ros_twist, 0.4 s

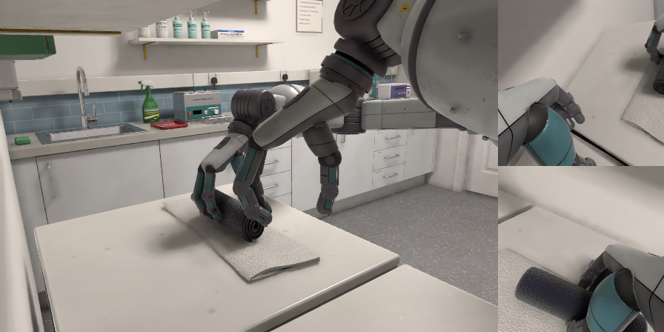R 798 52 901, -14 15 -98, 72 70 1, 47, tips 21 23 153, 30 90 154, 6 91 155. L 631 319 1019, -7 -2 -100, -98 -17 7, 60, tips 21 -18 153, 30 -98 155, 5 -98 155. Camera 590 792 1200, 20 -95 -26, -98 -20 -3

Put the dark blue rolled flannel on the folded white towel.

right_twist: {linear: {x: 0.000, y: 0.002, z: -0.005}, angular: {x: 0.00, y: 0.00, z: 0.00}}
right_gripper: {position: 0.031}
right_thumb: {thumb_x: 0.000, thumb_y: 0.000, thumb_z: 0.000}
right_index: {index_x: 0.000, index_y: 0.000, index_z: 0.000}
right_middle: {middle_x: 0.000, middle_y: 0.000, middle_z: 0.000}
left_twist: {linear: {x: 0.000, y: 0.001, z: 0.000}, angular: {x: 0.00, y: 0.00, z: 0.00}}
left_gripper: {position: 0.061}
left_thumb: {thumb_x: 0.000, thumb_y: 0.000, thumb_z: 0.000}
left_index: {index_x: 0.000, index_y: 0.000, index_z: 0.000}
left_middle: {middle_x: 0.000, middle_y: 0.000, middle_z: 0.000}
